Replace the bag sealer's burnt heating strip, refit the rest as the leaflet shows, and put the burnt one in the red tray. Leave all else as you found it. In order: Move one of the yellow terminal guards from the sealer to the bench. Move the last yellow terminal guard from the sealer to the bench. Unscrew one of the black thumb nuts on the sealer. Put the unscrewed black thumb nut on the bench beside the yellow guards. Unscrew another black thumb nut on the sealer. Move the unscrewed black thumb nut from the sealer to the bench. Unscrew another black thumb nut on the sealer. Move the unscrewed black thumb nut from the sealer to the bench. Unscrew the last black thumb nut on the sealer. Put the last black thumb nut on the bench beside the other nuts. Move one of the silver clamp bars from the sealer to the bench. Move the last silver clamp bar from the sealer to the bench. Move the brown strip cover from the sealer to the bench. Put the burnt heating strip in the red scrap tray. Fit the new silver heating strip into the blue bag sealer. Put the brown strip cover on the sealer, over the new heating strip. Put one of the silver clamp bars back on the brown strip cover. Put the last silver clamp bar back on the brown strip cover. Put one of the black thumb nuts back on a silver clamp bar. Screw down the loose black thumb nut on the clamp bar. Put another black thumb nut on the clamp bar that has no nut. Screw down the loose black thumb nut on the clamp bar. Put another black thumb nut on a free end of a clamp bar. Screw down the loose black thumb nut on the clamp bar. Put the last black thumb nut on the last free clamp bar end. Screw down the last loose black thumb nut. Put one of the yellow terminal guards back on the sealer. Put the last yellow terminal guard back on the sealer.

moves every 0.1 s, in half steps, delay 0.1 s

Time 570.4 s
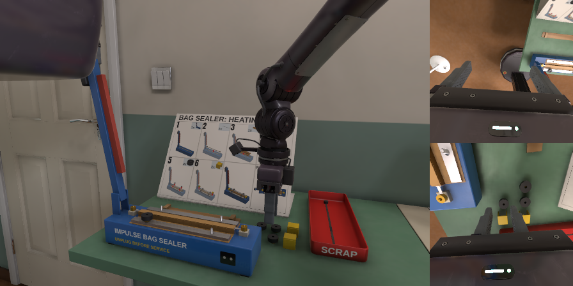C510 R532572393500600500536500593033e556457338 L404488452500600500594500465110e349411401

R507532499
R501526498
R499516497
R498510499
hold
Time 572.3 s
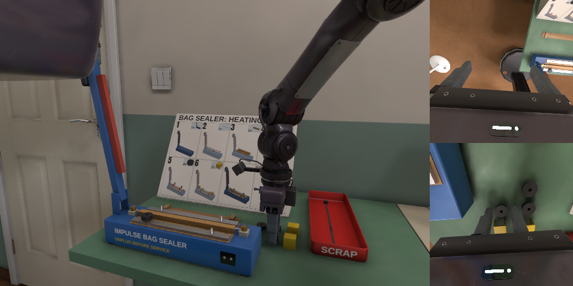C510 R533583393500600500536500593033e553463341 L404488452500600500594500465110e349411401

R499502497
hold
hold
R498498499502500501496
hold
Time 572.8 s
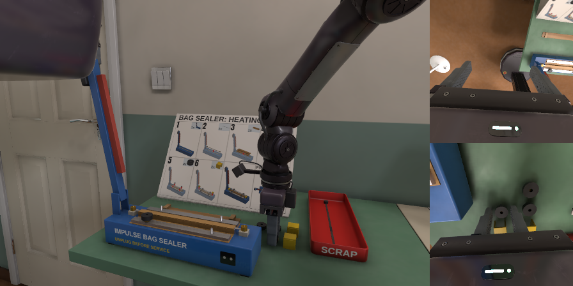C510 R533584393500600500536500593033e553464342 L404488452500600500594500465110e349411401

R499498497500500500500
R499498497500500500496
R499498497500500500496
R501498498500500500496
R501498498500500500496
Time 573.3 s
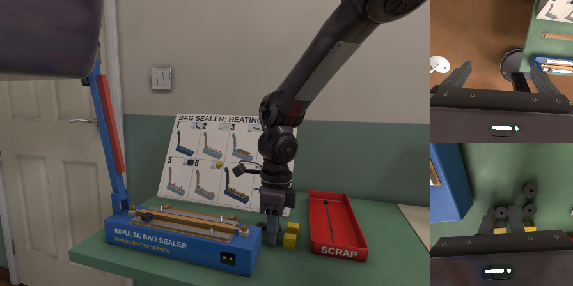C510 R533584393500600501536500593024e553464341 L404488452500600500594500465110e349411401

hold
R499500497500500500496
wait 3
R498492499500500500505
R498484499
R501472498e503482504
R499466497499498497500
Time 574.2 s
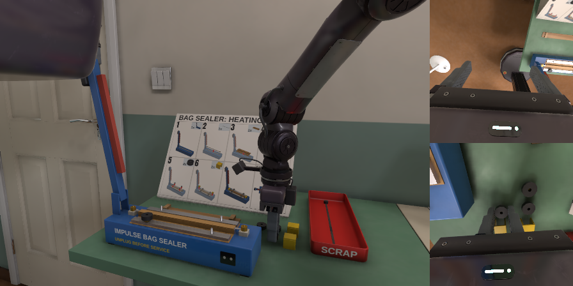C510 R533582393499600500536500593024e554463341 L404488452500600500594500465110e349411401

R496466498498486499500
R496472498500472500500e503492495
R497476496500466500500e504498493
R496476496500466500500e502494496
R496476498500464500500
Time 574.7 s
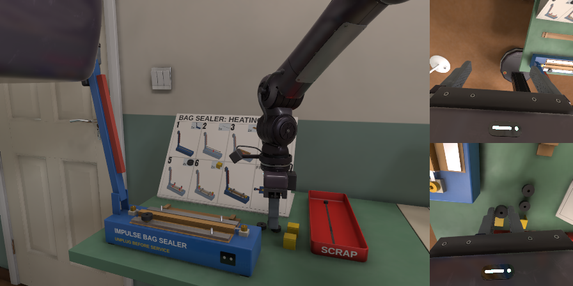C510 R533574393500600500515500599024e555458339 L404488452500600500594500465110e349411401

R495476497500464500500
R495478497500464500500
R496476498500464500500
R495476497500466500500
R495476497500466500500e502498496
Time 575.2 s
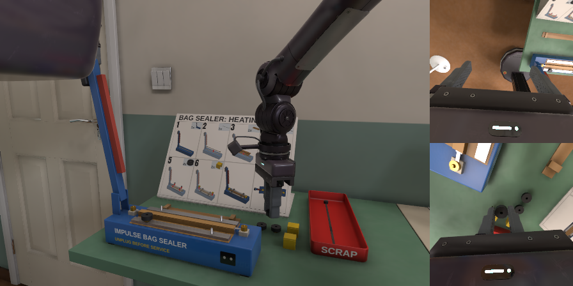C510 R532568393500600500480500598024e556454338 L404488452500600500594500465110e349411401

R496480496500464500500e502502496
R495482497500464500500
R492486498500464500500
R488494496500464500500
R488496496500464500500
